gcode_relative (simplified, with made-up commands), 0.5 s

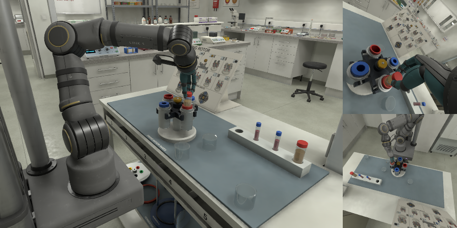R 408 7 194, 0 2 -100, 87 50 1, 21, tips 12 22 104, 18 56 105, 4 57 105. Base. Camera -66 -589 462, 51 75 -42, 83 -56 1

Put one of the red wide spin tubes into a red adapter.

G91 G1 X-0.1 Y-0.3 Z-17.4 A0.0 B0.0 C0.0 S24.3
M100 (thumb) -0.8 -13.3 3.1
M100 (index) 0.7 8.6 2.3
M100 (middle) 0.4 5.9 2.1
